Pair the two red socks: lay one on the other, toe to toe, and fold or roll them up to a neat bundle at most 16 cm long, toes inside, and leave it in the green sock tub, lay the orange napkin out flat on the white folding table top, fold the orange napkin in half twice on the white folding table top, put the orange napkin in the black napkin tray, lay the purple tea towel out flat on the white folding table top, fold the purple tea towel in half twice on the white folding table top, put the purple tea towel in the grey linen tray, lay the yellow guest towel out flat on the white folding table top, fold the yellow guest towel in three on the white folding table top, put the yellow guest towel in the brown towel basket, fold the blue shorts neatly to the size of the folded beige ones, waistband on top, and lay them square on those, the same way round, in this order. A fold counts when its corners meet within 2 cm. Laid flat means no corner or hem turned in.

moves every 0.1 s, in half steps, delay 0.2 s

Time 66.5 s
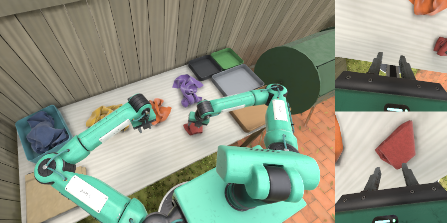C559 R541748372488599510597514480050e638687384 L472708345500600500590500544040e403664284

R508508498504536508500
R508508498504536508505
R510508496504534508500
R510506496504534508496
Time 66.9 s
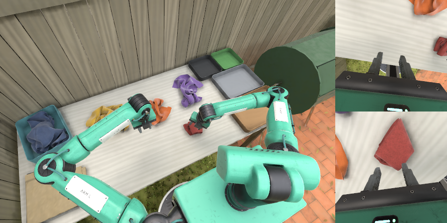C559 R542750372486598516588520457050e641689383 L472708345500600500590500544040e403664284

R508506498504536510500
R508506498504536510500
R508506498504536508500
R508506496504534508500
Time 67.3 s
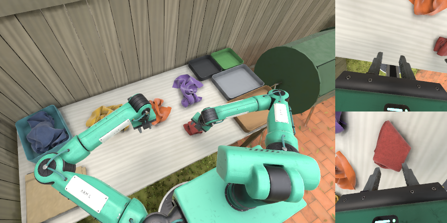C559 R544752372484596522572527436051e643693381 L472708345500600500590500544040e403664284

R510508496504534508500e500512496
R512508498504534508500e500512496
R510508498504534508504e500516494
R508514498504532508500e498520492
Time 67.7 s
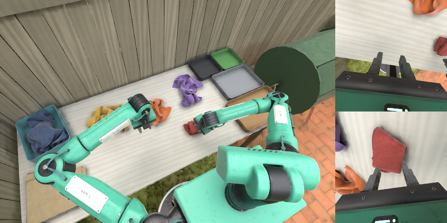C559 R546754372485595529551532420051e644696379 L472708345500600500590500544040e403664284

R506540498504520504497e498524490
R502564500
R500552500500502500500
R500528498
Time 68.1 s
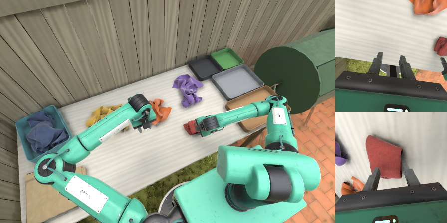C559 R548760372487593534534536413052e644700378 L472708345500600500590500544040e403664284

R500514498
R500514498
R500514498
R500512498
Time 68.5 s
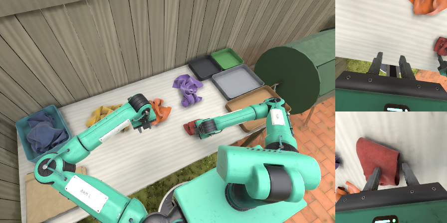C559 R548767372487593534533536413052e644704376 L472708345500600500590500544040e403664284

R500508498
hold
hold
hold
R500508502506500502495
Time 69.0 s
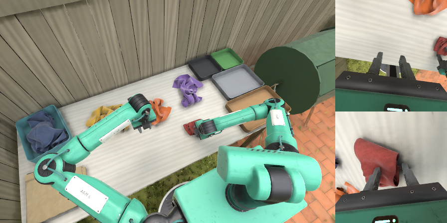C559 R548768372487593534534536413051e644704376 L472708345500600500590500544040e403664284

R500508504510500504489
R498506510514500506500
R498504510516500506492
R496506512518500506500
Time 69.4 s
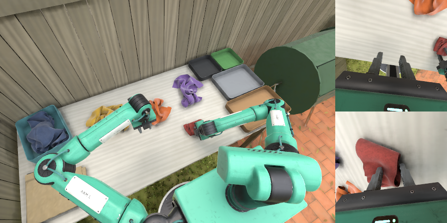C559 R548768372486592537533540415041e644705375 L472708345500600500590500544040e403664284

R496504508518500506494
R496508510514500506500
R498508508506500504494
R496510510
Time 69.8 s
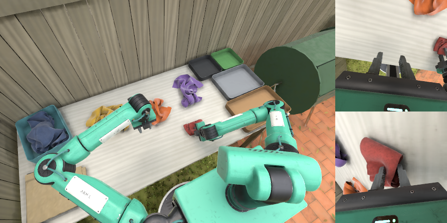C559 R547768374482586548531551420028e645707374 L472708345500600500590500544040e403664284

R496510508502500500495
R496510508
R498510506500500500490
hold
